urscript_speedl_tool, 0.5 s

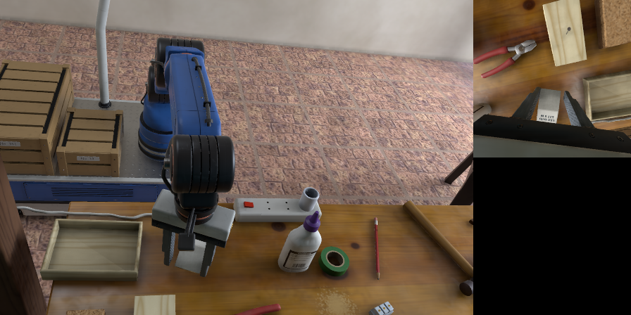R 18 687 438, 0 100 3, -97 -1 24, 61. Camera 726, 11 67 73, 99 -16 0

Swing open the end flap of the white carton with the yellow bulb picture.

speedl(in_tool([-0.004, -0.009, 0.005, 0.00, 0.00, 0.00]), a=5)
rq_move(118)
